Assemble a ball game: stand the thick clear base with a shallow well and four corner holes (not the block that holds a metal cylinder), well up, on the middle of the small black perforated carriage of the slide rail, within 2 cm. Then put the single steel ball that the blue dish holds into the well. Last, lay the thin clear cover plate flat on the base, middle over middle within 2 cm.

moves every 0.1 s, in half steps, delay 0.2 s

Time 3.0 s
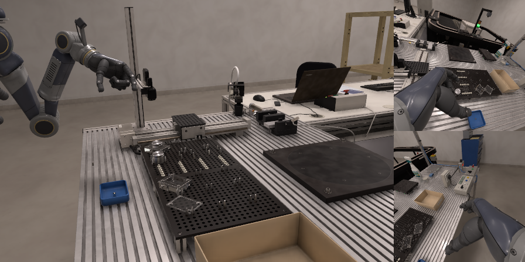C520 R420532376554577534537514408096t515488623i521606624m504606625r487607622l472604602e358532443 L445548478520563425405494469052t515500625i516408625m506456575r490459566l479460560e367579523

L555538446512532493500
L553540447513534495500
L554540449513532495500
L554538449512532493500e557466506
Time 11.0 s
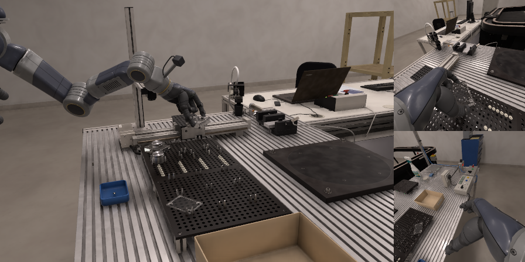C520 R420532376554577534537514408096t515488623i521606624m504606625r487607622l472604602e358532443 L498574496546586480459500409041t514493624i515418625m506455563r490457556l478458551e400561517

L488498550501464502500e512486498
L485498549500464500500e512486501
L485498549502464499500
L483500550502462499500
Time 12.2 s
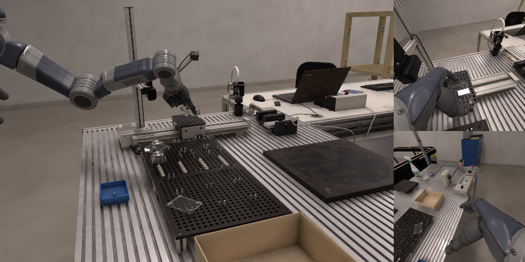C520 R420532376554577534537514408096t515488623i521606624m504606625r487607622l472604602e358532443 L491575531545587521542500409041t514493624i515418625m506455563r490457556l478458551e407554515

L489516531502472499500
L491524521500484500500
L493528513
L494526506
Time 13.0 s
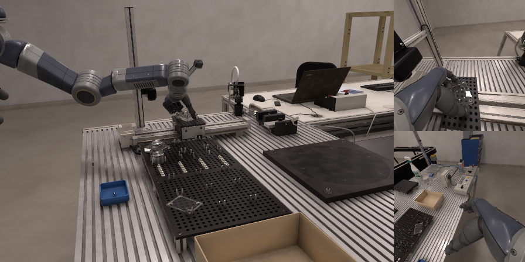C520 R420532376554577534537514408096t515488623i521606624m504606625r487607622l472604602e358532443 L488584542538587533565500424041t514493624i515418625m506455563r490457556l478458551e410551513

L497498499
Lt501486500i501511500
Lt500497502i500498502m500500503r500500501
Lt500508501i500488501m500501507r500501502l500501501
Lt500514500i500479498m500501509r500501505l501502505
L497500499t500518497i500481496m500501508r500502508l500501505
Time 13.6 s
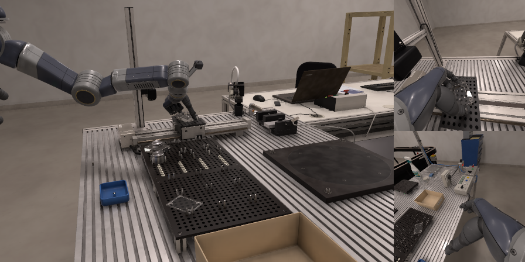C520 R420532376554577534537514408096t515488623i521606624m504606625r487607622l472604602e358532443 L488584542538587533565500424042t515493626i515415627m506456565r490458556l478459551e410551513

Lt500513497m500500505l500501504
Lr500501505
Ll500500502
Ll501500502
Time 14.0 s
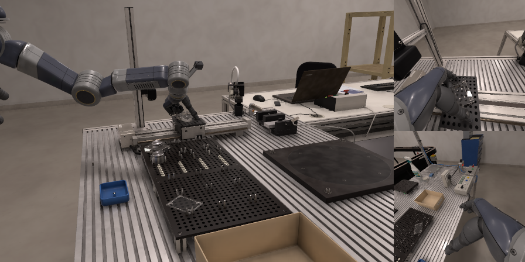C520 R420532376554577534537514408096t515488623i521606624m504606625r487607622l472604602e358532443 L488584542537587533565500424068t515511623i515398625m506457574r490460564l478460556e410551513

hold
Ll501500502
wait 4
L496478500t500486501i500508500e507490505
L497458495t500483500i500511500e508482507
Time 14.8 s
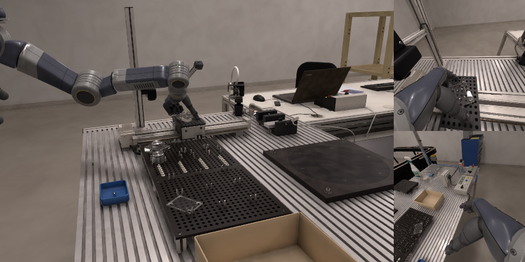C520 R420532376554577534537514408096t515488623i521606624m504606625r487607622l472604602e358532443 L488584542538587533565500424070t515512623i515398625m506456574r490460566l479460559e410551513

L502452470500508504500t500485497i500511499e513480495
L506458438498516510500t500489491i500511489
L510474413497520511500t501488484i501513482
L515490397498522513500t501490487i501510485
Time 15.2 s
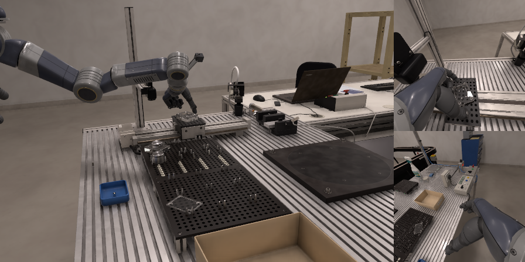C520 R420531376554577534537514408096t515488623i521606624m504606625r487607622l472604602e358532443 L489576537537588531562502421046t515495622i515410625m506456574r490460566l479460559e411549513

L515500392498522513500t501489491i502509492
L513500393497520511500t501490497i502510499
L509500393497520511500t501488499i501512500
L505502393498522513500i501511500
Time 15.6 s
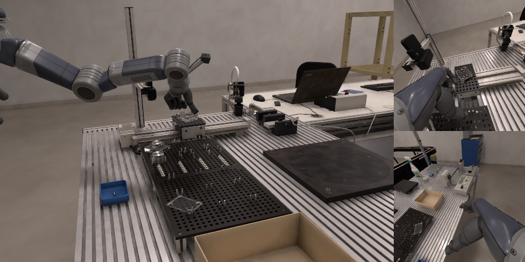C520 R420532376554577534537514408096t515488623i521606624m504606625r487607622l472604602e358532443 L492575514533592523548505412025t516481607i517426608m506456574r490460566l479460559e415546503

L496504394498524513500t500494500i500505500
L485506395498524513500i500503500
L471510398498524513500t500502499i501502499
L460512408498524513500t500499497i501508496m500500498r500499498l500500499e490514469
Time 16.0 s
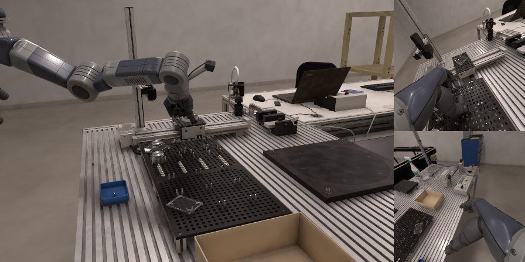C520 R420532376554577534537514408096t515488623i521606624m504606625r487607622l472604602e358532443 L493576490527595517531508405009t517470607i518437608m506457574r490460566l479460559e417542490

L464510436498518510500t500498500i500501500m500499500r500499500l500501500e493512483
L470506461498510508500t500496499i500503499m500500499r500500499e493510488
L476504472498508505500t500499501i499497502m500500501r500500501e489516483
L480504470497508504500e474528459
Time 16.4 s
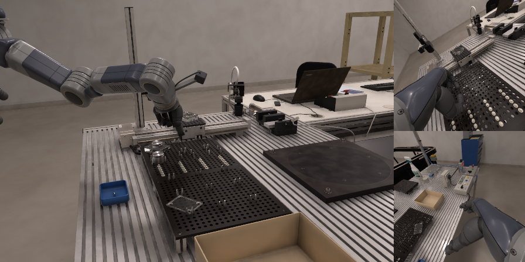C520 R420532376554577534537514408096t515488623i521606624m504606625r487607622l472604602e358532443 L485579472521597512516509402006t517469606i518441607m506456573r490459565l479461559e415545483

L476506472497508504500t500500501r500500501e466536444
L473508474500508504500e466530453
L463508468501510506500e458532447
L449512459499514507500e444538437
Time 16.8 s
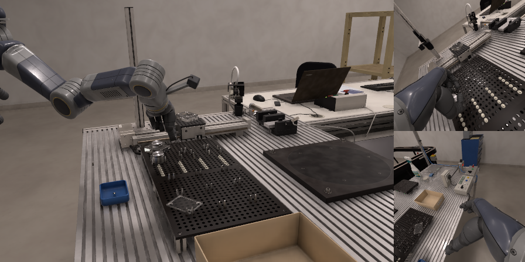C520 R420532376554577534537514408096t515488623i521606624m504606625r487607622l472604602e358532443 L480580466518598509509507401005t517468606i518439608m506456574r490460566l479461559e410551475

L439516453499516507500e435538437
L427520448500518509500e427534439
L415524443499520512500e419534441
L411524443499520512500e416528449
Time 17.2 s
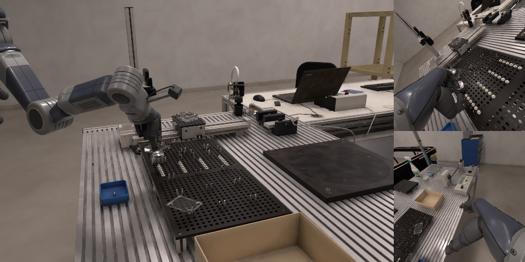C520 R420532376554577534537514408096t515488623i521606624m504606625r487607622l472604602e358532443 L469584457513599506498506400005t517468606i518439608m506456574r490460566l479461559e398559463

L412524445499520512500e419522459
R497498499 L418530448498520513500e430518474
L429536456499518512500e442518485
L456538473499512507500e460510489
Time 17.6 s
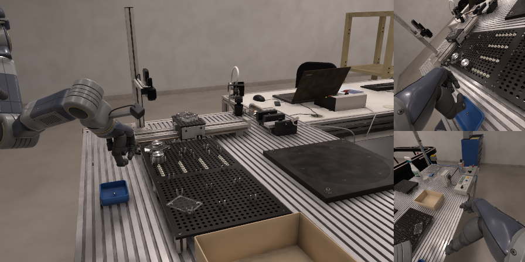C520 R420531376554577534537514408096t515488623i521606624m504606625r487607622l472604602e358532443 L449590444505600503481504402005t517468606i518439608m506456574r490460566l479461559e379566452

L483534489e477504492
L495520498e492498493
hold
hold
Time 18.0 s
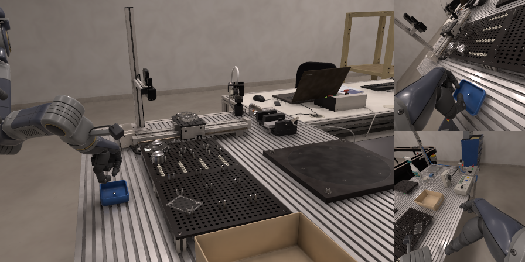C520 R420532376554577534537514408096t515488623i521606624m504606625r487607622l472604602e358532443 L441598439501600503474503404005t517468606i518439608m506456574r490460566l479461559e369569450

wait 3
L501500502
hold
L498498501
hold
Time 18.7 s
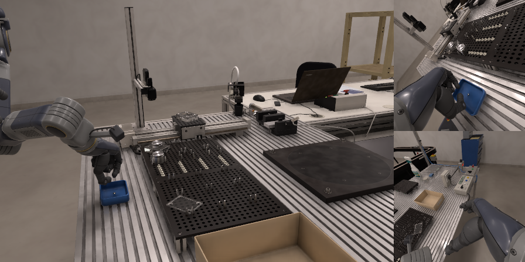C520 R420531376554577534537514408096t515488623i521606624m504606625r487607622l472604602e358532443 L442598439501600503474503404005t517468606i518439608m506456574r490460566l479461559e369569450

hold
L498512501e495498496
L498526501e489498492
L498530501e491500496
L497530499
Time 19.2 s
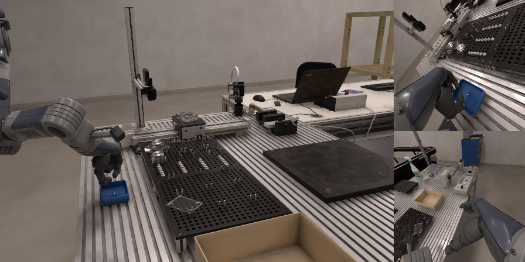C520 R420531376554577534537514408096t515488623i521606624m504606625r487607622l472604602e358532443 L442599439501600503474503404005t517468606i518439608m506456574r490460566l479461559e368569450

L498528501
L498524501
L498522501
L498518501
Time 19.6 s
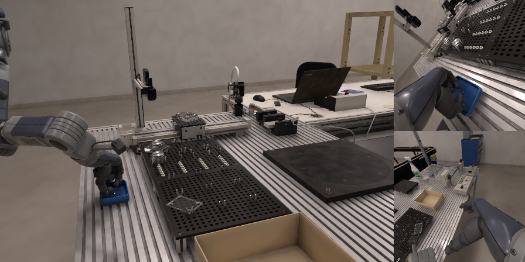C520 R420531376554577534537514408096t515488623i521606624m504606625r487607622l472604602e358532443 L442606439501600503474503404005t517468606i518439608m506456574r490460566l479461559e366570450

L496510502
hold
hold
L496506502t501501501
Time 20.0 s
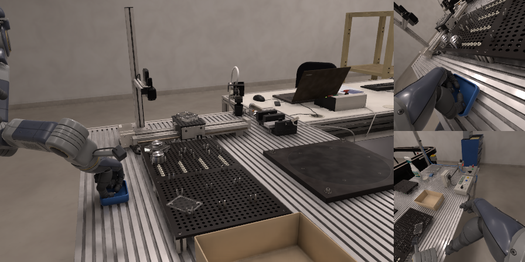C520 R419531376554577534537514408096t515488623i521606624m504606625r487607622l472604602e358532443 L442609439501600503474503404004t517467606i518439608m506457574r490460566l479461559e366571450

Lm500500501
Li500499501
hold
hold
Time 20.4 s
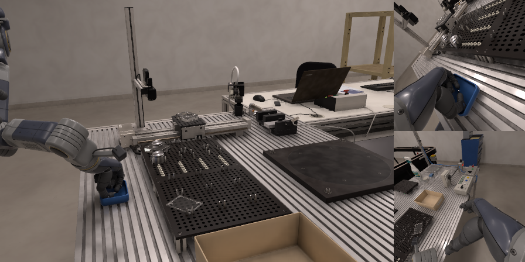C520 R419531376554577534537514408096t515488623i521606624m504606625r487607622l472604602e358532443 L442609439501600503474503404004t517467606i518439607m506457574r490460566l479461559e366571450

Lt500502501m500499500
hold
hold
Lm500499501
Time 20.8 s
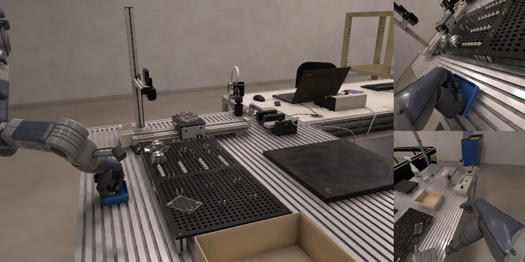C520 R419531376554577534537514408096t515488623i521606624m504606625r487607622l472604602e358532443 L442609439501600503474503404004t518467606i518439608m506457574r490460566l479461559e366571450

Lt500502502
Li499498501
hold
Lt500503502
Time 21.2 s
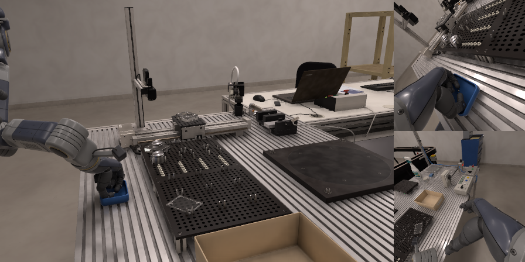C520 R419531376554577534537514408096t515488623i521606624m504606625r487607622l472604602e358532443 L442609439501600503474503404005t518467606i518439608m506456574r490460566l479461559e366571450

Lt500497501i500504501
hold
Li501505500
Lt500498500i501505500
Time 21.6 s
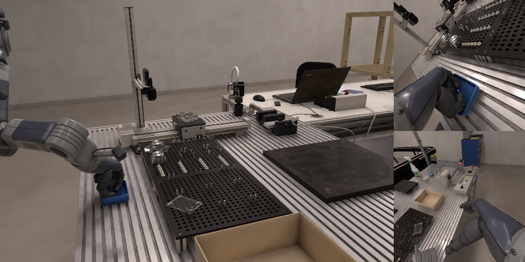C520 R419531376554577534537514408096t515488623i521606624m504606625r487607622l472604602e358532443 L442609439501600503474503404004t517467606i518439608m506456574r490460566l479461559e366571450

Lt500498500i501505500
Li500505500
Lt500502500i500500499m500500499
Lt500499498i500502498m500500497r500500498l501499498
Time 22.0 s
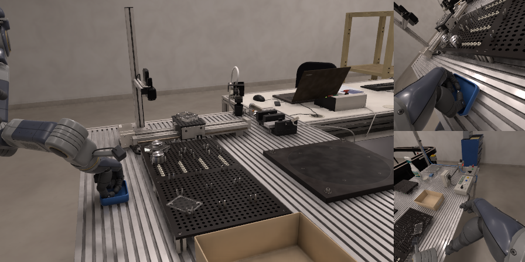C520 R419531376554577534537514408096t515488623i521606624m504606625r487607622l472604602e358532443 L442609439501600503474503404000t517463606i519445608m506456574r490460566l479461559e366571450

Lr500500497
Lt500497499i500503499m500500497l501500497
Li500502500m500500497r500500497l500500497
hold
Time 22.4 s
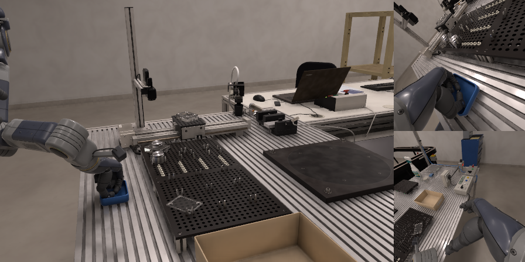C520 R420531376554577534537514408096t515488623i521606624m504606625r487607622l472604602e358532443 L442609439501600503474503404000t517464605i519446606m506456572r490460564l479461558e366571450

Lt501497500m500500497r500500497l500500498
Lm500500497r500500497l501499498
L496502502
L496498502m500500497r500499498l500499498
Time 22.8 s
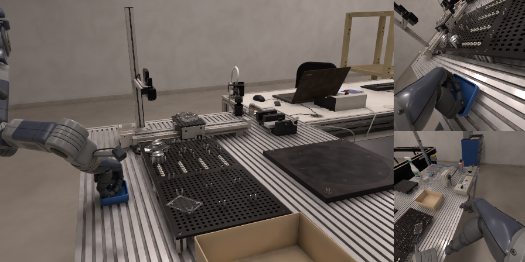C520 R420531376554577534537514408096t515488623i521606624m504606625r487607622l472604602e358532443 L442609439501600503474503404000t517464605i519446607m506456569r490460561l479461555e366571450

L498498501
L498496501i501504499r500499499l500499499
L498494501
L498494501t500497499r500499499
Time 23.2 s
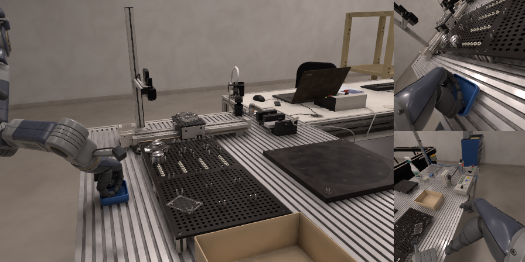C520 R420532376554577534537514408096t515488623i521606624m504606625r487607622l472604602e358532443 L442609439501600503474503404000t518463606i519445607m507456565r490459558l479459553e366571450

L498494501
L498492501t500498500i500502499m500500501r500499500
L498492501m500500502r500500501l500501501
L498492501t500498499r500500502l500501502
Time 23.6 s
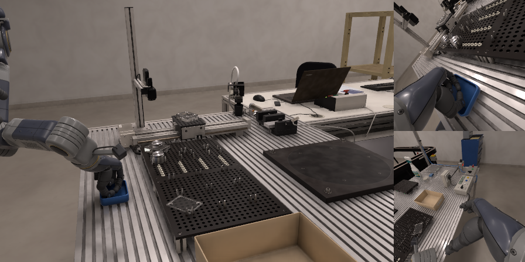C520 R420531376554577534537514408096t515488623i521606624m504606625r487607622l472604602e358532443 L442608439501600503474503404000t518463606i519446608m506456565r490458558l479459552e366571450

L497490499m500500502
L497486499
L498482501
L498482501
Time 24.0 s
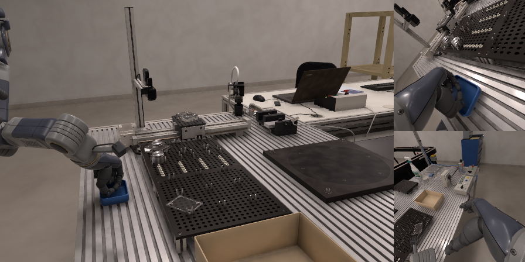C520 R420531376554577534537514408096t515488623i521606624m504606625r487607622l472604602e358532443 L442607439501600503474503404000t518463606i519446608m506456567r490458559l478460554e366570450

L498482501
L498484501
hold
hold
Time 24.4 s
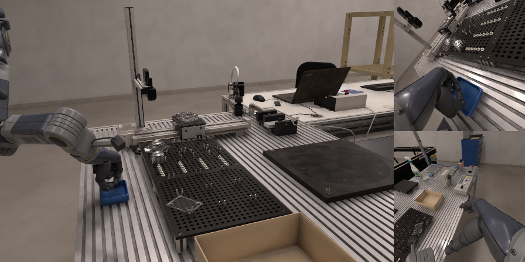C520 R420531376554577534537514408096t515488623i521606624m504606625r487607622l472604602e358532443 L442603439501600503474503404000t518463606i519446608m506456567r490458560l478460554e367570449

L498498501
hold
L500504500
L502518499
L504526500
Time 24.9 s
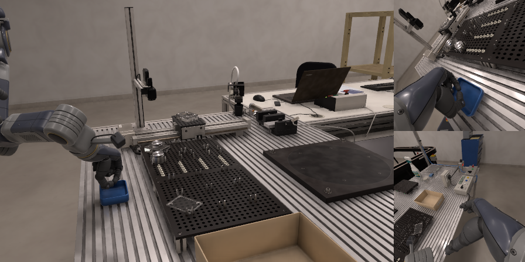C520 R420531376554577534537514408096t515488623i521606624m504606625r487607622l472604602e358532443 L442602439501600503474503404000t518463606i519446608m506456567r490458560l478460554e367569449

L503526501
L500522500
L498516501
L498510501
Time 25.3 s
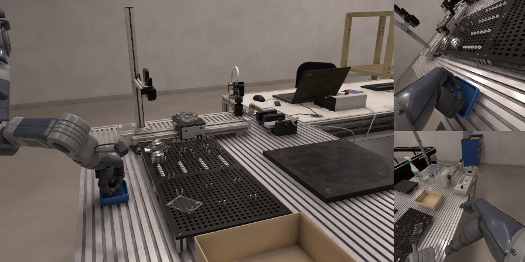C520 R420531376554577534537514408096t515488623i521606624m504606625r487607622l472604602e358532443 L443608439501600503474503403000t518463606i519446608m506456567r490458560l478460554e367570450

hold
hold
Lt500499500i500503498m500500501r500501501
Lt500498500
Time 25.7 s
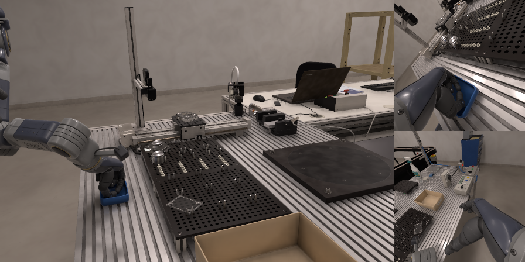C520 R419531376554577534537514408096t515488623i521606624m504606625r487607622l472604602e358532443 L443609439501600503474503404000t518463606i519446608m506456567r490458560l478460554e367570450

Lt500499500i500502499m499500500r499500500
Lt500499500i500501500m500500499r500499499
Lt500501500i500499500
Lt500503500i500497500
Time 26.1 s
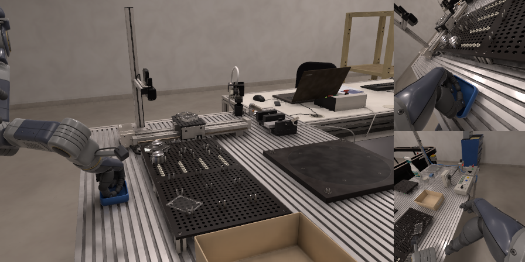C520 R420531376554577534537514408096t515488623i521606624m504606625r487607622l472604602e358532443 L443609439501600503474503404000t518463606i519446607m506456568r490459560l478460554e367570450

hold
Lt500502500
hold
L498498501
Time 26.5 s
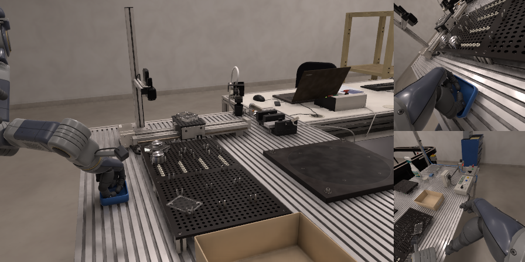C520 R420531376554577534537514408096t515488623i521606624m504606625r487607622l472604602e358532443 L443609439501600503474503404000t518465605i519444607m507456567r490458560l478460554e367570450

L498494501t500501501
L497488499i499498502
L496484500t500499501i499498501m500500502r500500502l500500501
L496486500t500499500m500500505r500502503l500501503
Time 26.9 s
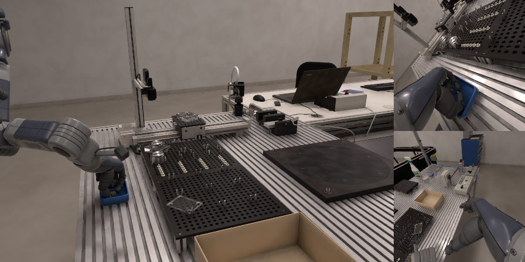C520 R420531376554577534537514408096t515488623i521606624m504606625r487607622l472604602e358532443 L443609439501600503474503404001t518466606i519443607m507456567r490458560l478460554e367570450

L494490501m500500502r500501504l500501504
L494492501m500500502r500502503l501501503
L494496501i500500499m500500502r500500502
Lm500501503r500500502l500500502
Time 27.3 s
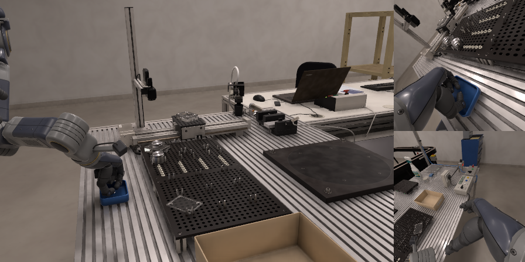C520 R420531376554577534537514408096t515488623i521606624m504606625r487607622l472604602e358532443 L442606439501600503474503404001t518465606i518441608m507456570r491460564l478461558e367570450

Lm500500502l500500501
L498498501m500500502l500500501
hold
L496498502500498500500t500502500i500498500
L495500503500494500500
L493502504500494500500
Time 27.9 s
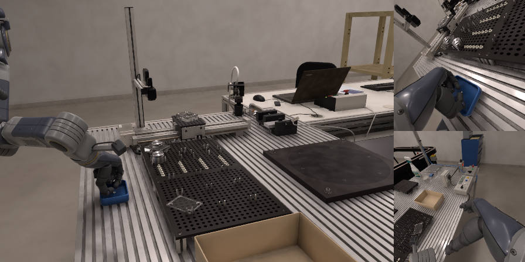C520 R420531376554577534537514408096t515488623i521606624m504606625r487607622l472604602e358532443 L442606439501600503474503404001t518465606i518441608m507457574r491460565l479461560e367570450

L495504503
L498508501
L498512501
L498514501
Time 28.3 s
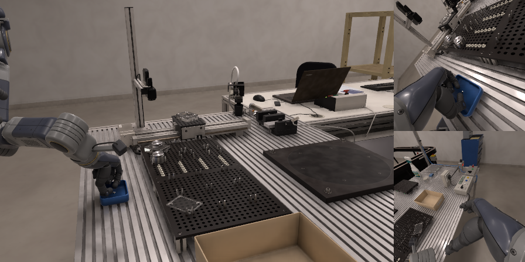C520 R420531376554577534537514408096t515488623i521606624m504606625r487607622l472604602e358532443 L441607440501600503477503403004t517467606i518439608m507457574r491460565l479461560e367570450

L498512501
L498508501
L498506501
Lt500500501m499499501
